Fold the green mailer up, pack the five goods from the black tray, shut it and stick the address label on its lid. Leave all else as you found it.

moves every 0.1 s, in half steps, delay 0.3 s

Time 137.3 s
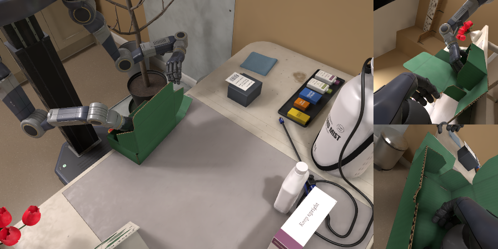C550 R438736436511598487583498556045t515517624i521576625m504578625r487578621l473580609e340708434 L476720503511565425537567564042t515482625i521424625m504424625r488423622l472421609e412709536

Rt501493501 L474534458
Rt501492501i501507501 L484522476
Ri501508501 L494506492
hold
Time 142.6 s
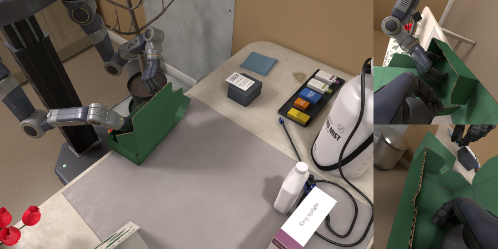C550 R438736436511598487582498557053t514508625i521575625m504578625r487578621l473580609e340708434 L458711478539587469557504582000t513446619i522454622m503444626r488454619l472450608e401713533

Rt506513500i501504501 Lt504490494
Rt506514499 Li496507496
Rt506515499i501505500 L502502500i499511495
Rt506516499 Lt506492495
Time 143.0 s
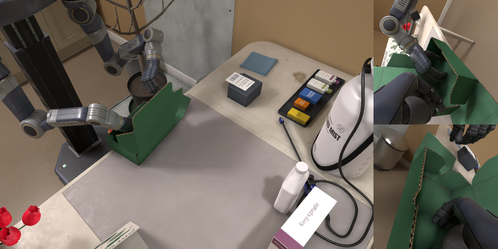C550 R438736436511598487582498557053t514509625i521576625m504578625r487578621l473580609e340708434 L458711478540586469557503582000t514435614i522455622m504452622r488453619l472449608e401713532

Rt506515499 Lt507492495m502504498
Rt506515499 Li500510494
Rt506516499i500503501
Rt506517499 L504500504498500502500
